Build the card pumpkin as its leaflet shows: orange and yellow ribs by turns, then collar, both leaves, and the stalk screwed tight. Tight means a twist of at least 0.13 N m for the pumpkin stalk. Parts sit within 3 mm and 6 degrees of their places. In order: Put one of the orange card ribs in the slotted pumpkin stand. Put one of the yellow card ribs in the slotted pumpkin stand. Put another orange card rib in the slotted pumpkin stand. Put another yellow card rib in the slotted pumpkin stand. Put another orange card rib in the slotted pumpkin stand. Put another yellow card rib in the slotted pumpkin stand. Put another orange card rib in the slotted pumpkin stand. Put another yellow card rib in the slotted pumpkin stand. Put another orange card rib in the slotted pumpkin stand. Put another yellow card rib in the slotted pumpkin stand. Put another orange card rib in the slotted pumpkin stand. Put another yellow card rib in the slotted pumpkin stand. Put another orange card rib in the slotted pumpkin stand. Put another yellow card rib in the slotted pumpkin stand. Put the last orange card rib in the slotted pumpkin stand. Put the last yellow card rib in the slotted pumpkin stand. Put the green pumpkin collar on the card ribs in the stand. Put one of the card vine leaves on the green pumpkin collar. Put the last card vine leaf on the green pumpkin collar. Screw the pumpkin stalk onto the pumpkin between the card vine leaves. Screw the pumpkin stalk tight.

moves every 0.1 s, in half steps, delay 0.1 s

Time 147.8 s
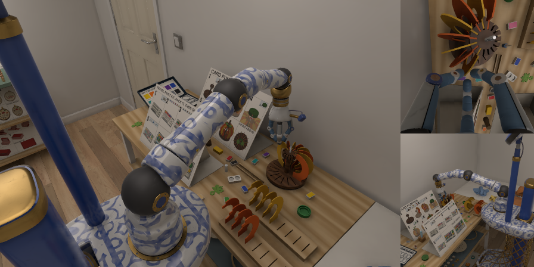C537 R570671460505598479403500476014t500485647i513508646m487507646e515594412

R485444469500512500500
R473462441500522500500
R463480421500530500500
R459494414499534502500e469418458
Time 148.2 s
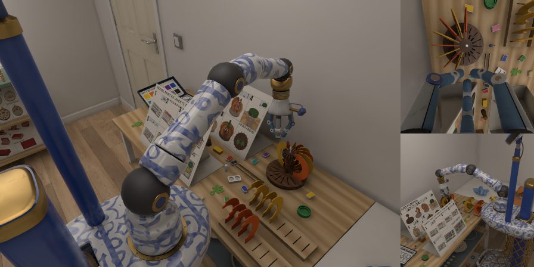C537 R566661451503598479401501488014t500485647i513508646m487507646e512580407

R460500412499534502500
R462498409499534502500
R464496407499534502500
R464496410499534502500
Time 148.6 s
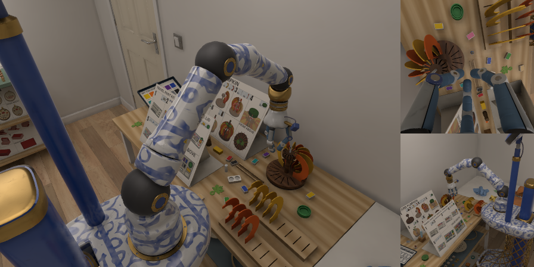C537 R557660431497598479401500514014t500485647i513508646m487507646e506563397

R464500413499534502500
R463502411499534502500
R464500410499534502500
R464498413499534502500
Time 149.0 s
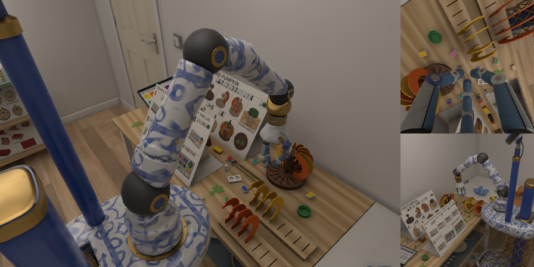C537 R549660412492598481408500539014t500485647i513508646m487507646e500553387

R462498416496534502500
R460496419496534502500
R461496417499534502500
R464500417499532502500
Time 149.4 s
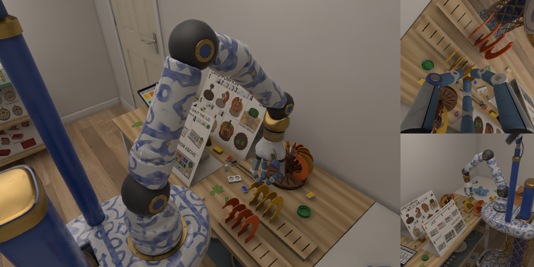C537 R541660393487598483421500561014t500485647i513508646m487507646e494546377

R465504423499530502500
R468510435499528502500
R477522449499520502500
R489534465499512502500
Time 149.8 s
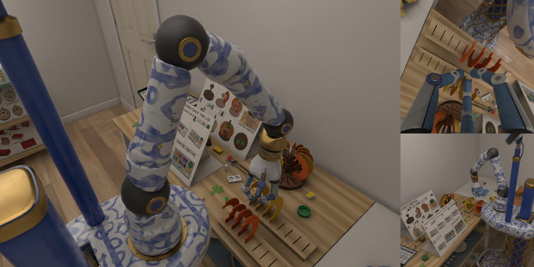C537 R533662377483598487436499577014t500485647i513508646m487507646e490541369

R496534482
R500526493498502499500e514510515
R501514498e507506515
hold
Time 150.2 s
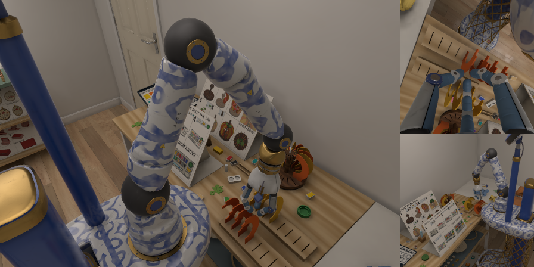C537 R532668373482597487440500580014t500485647i513508646m487507646e493543371

hold
hold
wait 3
R499514502502500501500t500498500i502501500m497502500
R499530502
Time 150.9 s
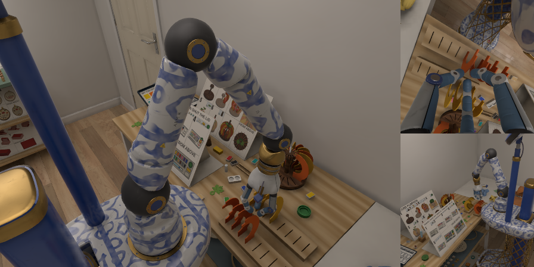C537 R532668374482597486440500580014t500485647i513508646m487507646e494543371

R500536500
R498534499
R500528497
R501522498
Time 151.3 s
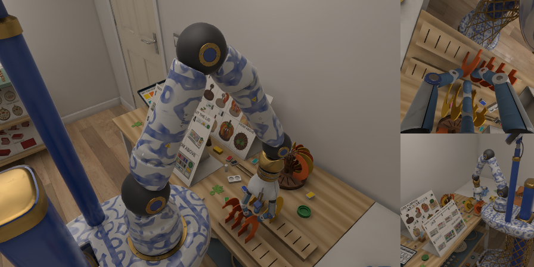C537 R532676374481597487440499580019t500483647i515509646m485509646e499547374

R503512500
R503506500
hold
hold
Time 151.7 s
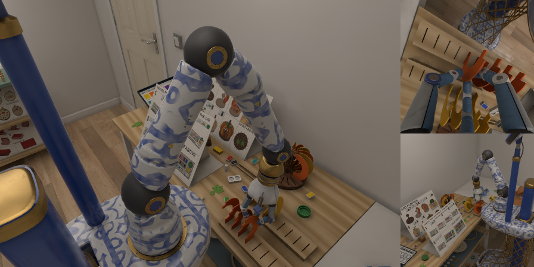C537 R533679373482597487440499580019t500483647i515509646m484509646e502548375

R500500500
hold
Rt500503500i498499500m502499500
Rt500505500i496498500m504498500
Rt500505500
Rt500505500i496497500m504498500
Rt500505500i496497500m504498500
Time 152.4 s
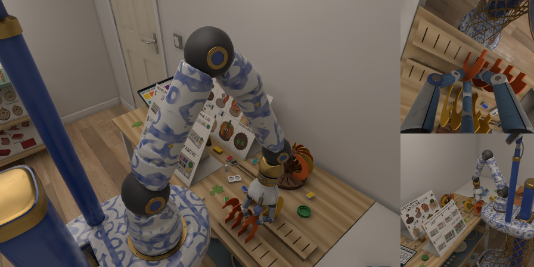C537 R533679373482597487440499580012t500487647i512507647m487508646e502549375

Rt500505500i496497500m504498500
Rt500501500i498499500m504497500
Ri500500499m504497500
Rm505496499
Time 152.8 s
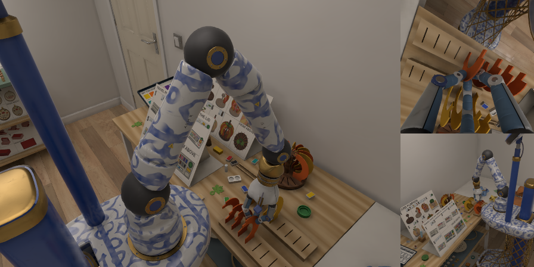C537 R533679373482597487440499580006t500490648i510506647m491506647e502549375

Rm505496499
Rt500514493i485491491m514491490
R500498500t500525484i472484479m526484477
R500494500t500532476i465480467m533480465
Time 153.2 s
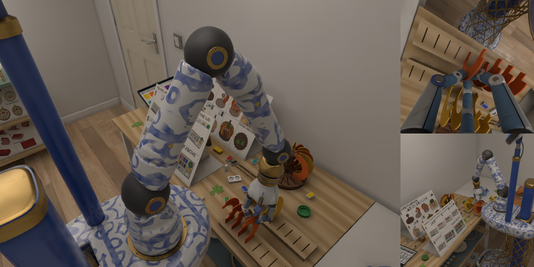C537 R533679373482597487440499580002t500490647i508505645m494504647e502549375

R500486497t500530478i468480469
R500472497
R500458500i469481470m532480467
R500440500
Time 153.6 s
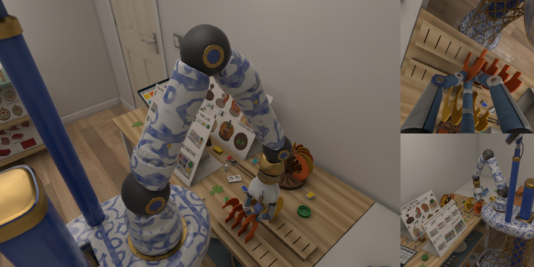C537 R533676373482597487440499580000t500492646i505504644m495504646e499547373

R500424500
R502414501
R505408504500498500500
R506406509500494500500
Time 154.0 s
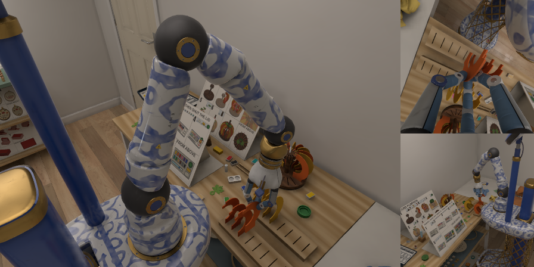C537 R533660373482598487440499580000t500492646i505504644m495504646e488540367

R507414517499490502500
R513438537499480502500
R522464555502470501500
R525484565502466501500
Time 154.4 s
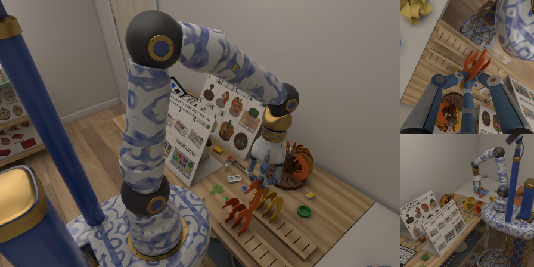C537 R534642378484598486433500574000t500492646i505504644m495504646e479537362

R525496565500466500500
R524500566500466500500
R522498568501466498500
R524496566503466500500
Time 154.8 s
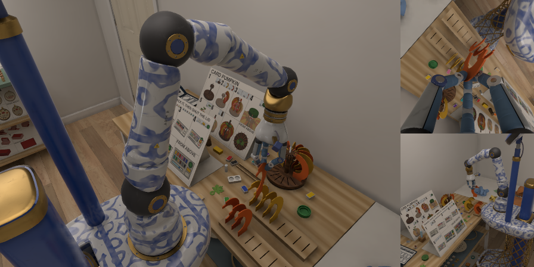C537 R540640392488598482416499554000t500492646i505504644m495504646e484540369

R524494562503466500500
R526496563503466500500
R525498565501466498500
R522500565501466498500
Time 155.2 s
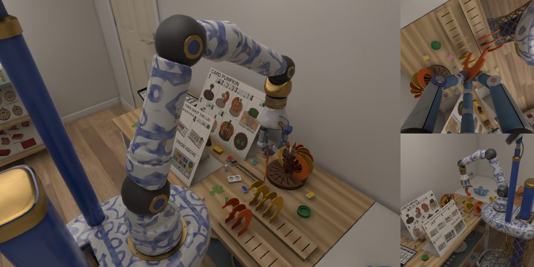C537 R545639407492598481405499530000t500492646i505504644m495504646e489543375

R522500565503466500500e516520536
R524500566504466498500
R525498568503466500500
R525496565503466500500
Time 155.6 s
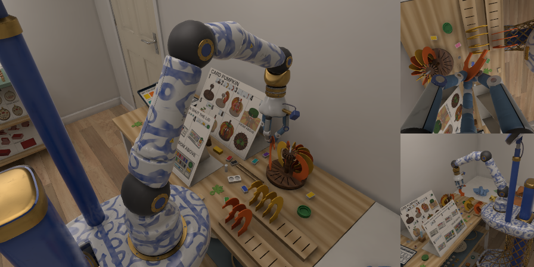C537 R551639421498598480400499504000t500492646i505504644m495504646e494548384

R526496563501466498500
R524494562501466498500
R527494562503466500500
R524494562503466500500
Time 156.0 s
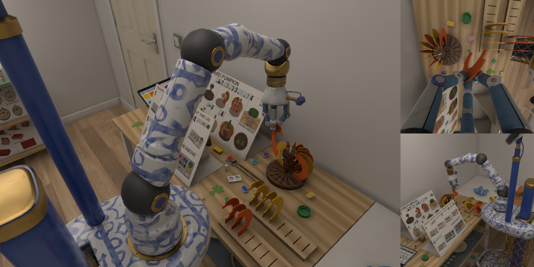C537 R556638436503598481403499478000t500492646i505504644m495504646e499554391

R522496565503466500500
R521498567503466500500
R522508562503466500500
R519538548501474498500
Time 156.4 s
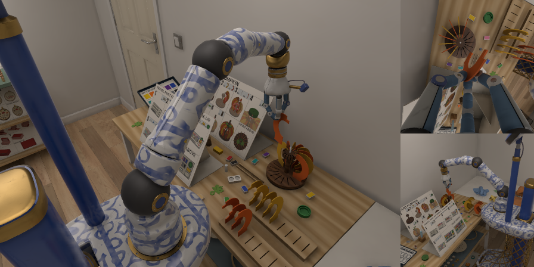C537 R561637450507598484412499453000t500492646i505504644m495504646e505563399

R516570529500484497500
R508590513500492497500
R502596501500498497500
R499590494498500496500
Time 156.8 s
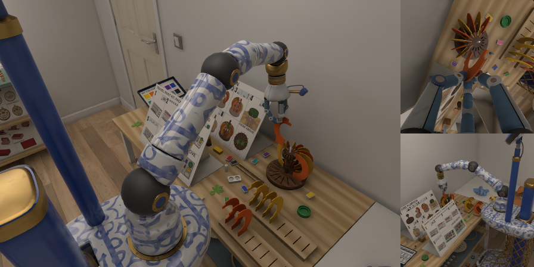C537 R565650458510598484419499441000t500492646i505504644m495504646e509573405

R500582490498500496500
R500564493498500496500
R502548497497500498500
R503534500497500498500
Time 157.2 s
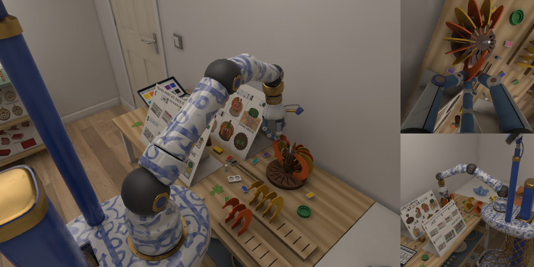C537 R565668457512598482419499441000t500492646i505504644m495504646e510578407

R500522500
R498510499500500497500
hold
hold
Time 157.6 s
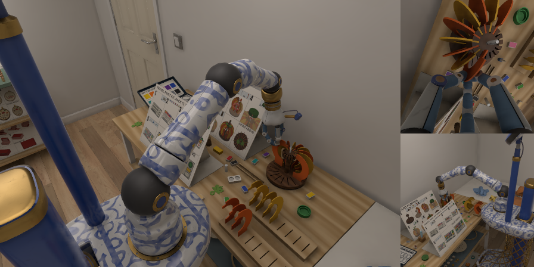C537 R565674456514597480419499441000t500492646i505504644m495504646e511581409

hold
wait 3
R497502500502498501500
R493506503502496504500
R494504501
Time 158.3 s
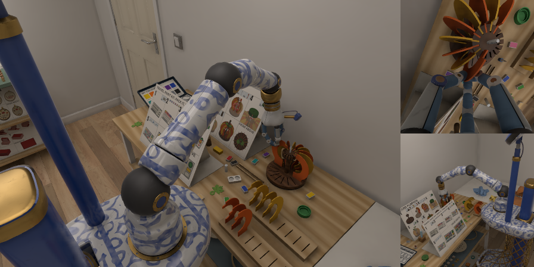C537 R565674457514597481420499440000t500492646i505504644m495504646e511580409

R497502500500498500500
hold
hold
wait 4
R500502500502500501500
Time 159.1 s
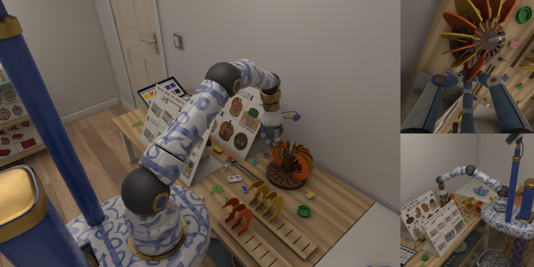C537 R564675457513597481421499439000t500492646i505504644m495504646e511580409

R500504500
R500504500
R498504499
R498506499
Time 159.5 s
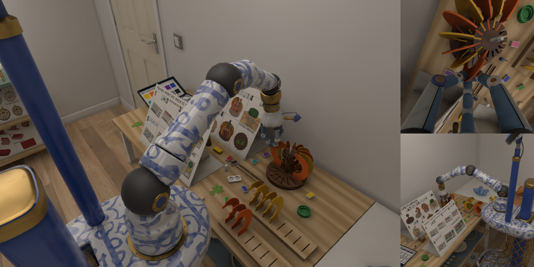C537 R564675457513598482421499439000t500492646i505504644m495504646e511581409

R500506500
R502506501
R502504501
hold
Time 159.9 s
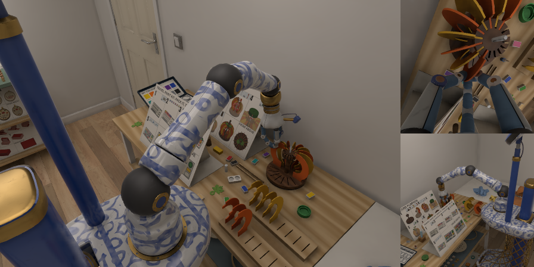C537 R564677457513598482421499439000t500492646i505504644m495504646e511581409

hold
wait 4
R495500496t500516491i483489487m518489486e492496504
R492500494t500499500i499500500m501500500
Ri501500500m499500500
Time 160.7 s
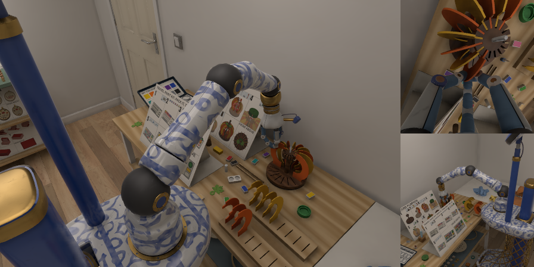C537 R564677457513598482421499439000t500492646i505504644m495504646e511581409

Rt500499499i501501500m499501500
R498502499t500500499i501501499m499501499
Rt500499499i501502499m499501499
Rt500497500i503502501m495503500
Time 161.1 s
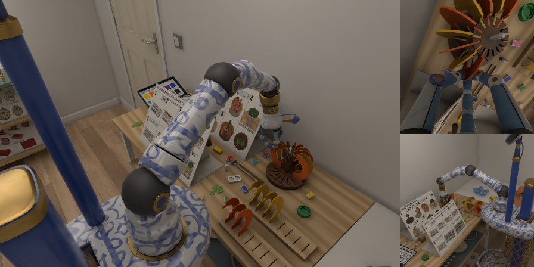C537 R563677456513598482421499439004t500488647i507505645m493505646e510580409

Rt500496500i504502502
Rt500496500i505501502m495502501
Rt500499500
hold
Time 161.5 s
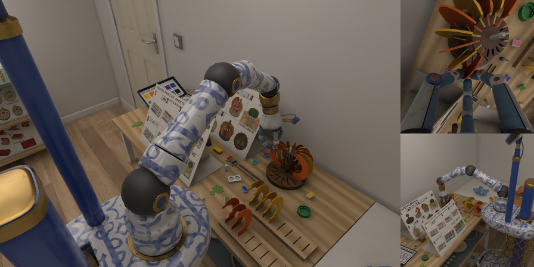C537 R563677456513598482421499439012t500484646i511507646m488508646e510581409

hold
hold
Ri501500500
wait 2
R501496498
R501490498
R500476500
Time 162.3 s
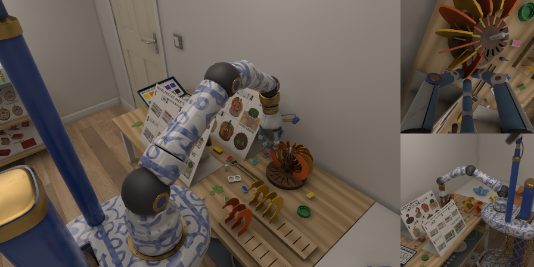C537 R563677456513598482421499439015t500484646i513507646m487508647e510580409

R500460503
R502442504
R502434501500502500500
R501444481498514499500
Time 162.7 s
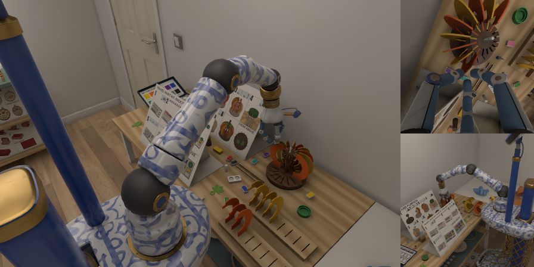C537 R563668457513598482421499439015t500484646i513507646m487508647e509577408

R498462462496526499500
R495482452494530498500
R496496450494532498500
R495500452496534499500
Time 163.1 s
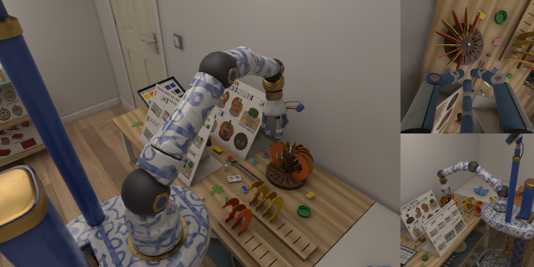C537 R563660450511597478412499453015t500484646i513507646m487508647e507571404

R495500452496534499500
R494500451494534498500
R494500451494534498500
R494500451494532501500
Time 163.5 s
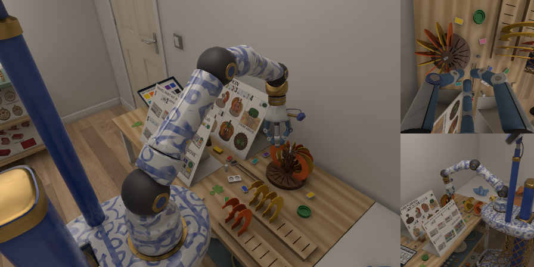C537 R562660439506596473403500477015t500484646i513507646m487508647e506567401

R492500453494532501500
R494500451494534501500
R495500452494534501500
R495500452494532501500
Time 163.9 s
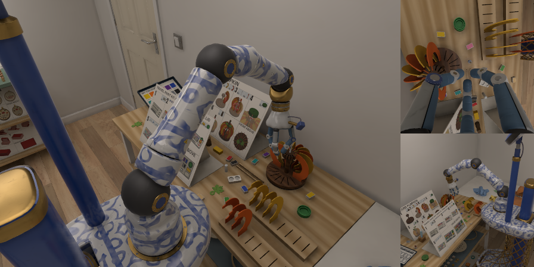C537 R560660428499595469400499502015t500484646i513507646m487508647e506564398

R496500450494532501500
R498500452494534501500e503496492
R498502452494534501500e504498495
R496502455495532504500
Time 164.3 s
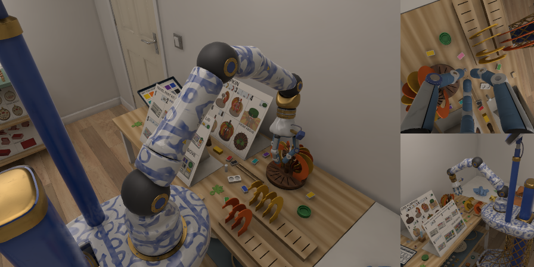C537 R559660417490594467404500528015t500484646i513507646m487508647e507563396

R494500454495532504500
R495498452496532502500
R495498452496534502500
R496498450495534504500
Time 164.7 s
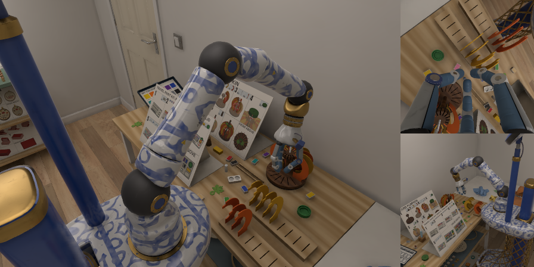C537 R558660406480592467414499551015t500484646i513507646m487508647e508562393

R498498452496532505500
R497504456496530505500
R498512462496528502500
R500524473496522502500
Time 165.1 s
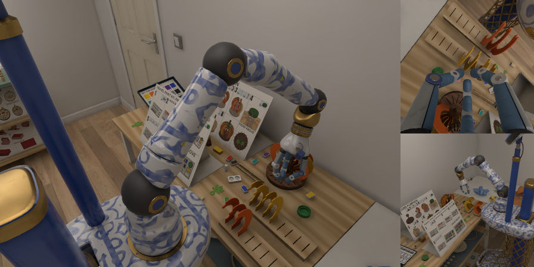C537 R557660396470591471430499571015t500484646i513507646m487508647e511561389

R498534482499516502500
R500534490
R498528496500502500500
hold
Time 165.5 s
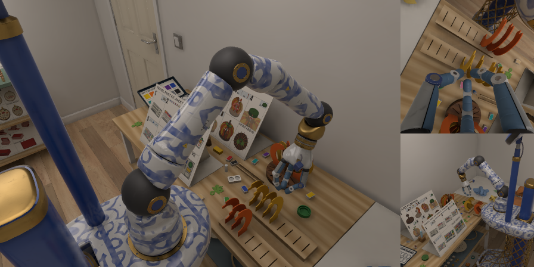C537 R557667391465590474439499579015t500484646i513507646m487508647e514564388

R500504500
R500500500
hold
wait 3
R497514500t500498500i502501500m498501500
